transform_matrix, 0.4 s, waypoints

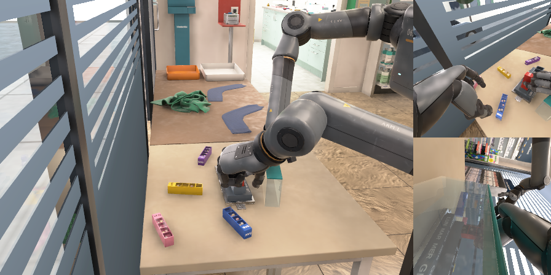R 572 29 96, 90 12 -42, -1 97 25, 10, tips 17 26 123, 25 61 125, 6 45 63, -14 43 56. L 598 217 174, -13 -40 -91, -95 31 0, 28, tips 17 -15 124, 26 -77 125, 6 -44 75, -13 -40 67. Base. Camera 693 850 552, -3 -91 -40, -100 3 1
right matrix: -0.438 -0.005 0.899 0.572 0.225 0.967 0.116 0.029 -0.870 0.253 -0.422 0.096; gripper: 0.010; thumb: 0.017 0.026 0.123; index: 0.025 0.061 0.125; middle: 0.006 0.045 0.063; ring: -0.014 0.043 0.056
left matrix: -0.278 -0.951 -0.132 0.598 -0.862 0.308 -0.402 0.217 0.423 0.002 -0.906 0.174; gripper: 0.028; thumb: 0.017 -0.015 0.124; index: 0.026 -0.077 0.125; middle: 0.006 -0.044 0.075; ring: -0.013 -0.040 0.067
base: 0.000 0.000 0.000

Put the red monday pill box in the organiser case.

right matrix: -0.436 -0.006 0.900 0.572 0.230 0.966 0.118 0.029 -0.870 0.259 -0.420 0.096; gripper: 0.022; thumb: 0.017 0.016 0.123; index: 0.026 0.073 0.125; middle: 0.006 0.044 0.068; ring: -0.014 0.041 0.060
left thumb: 0.017 -0.016 0.124; index: 0.027 -0.077 0.125; middle: 0.006 -0.044 0.076
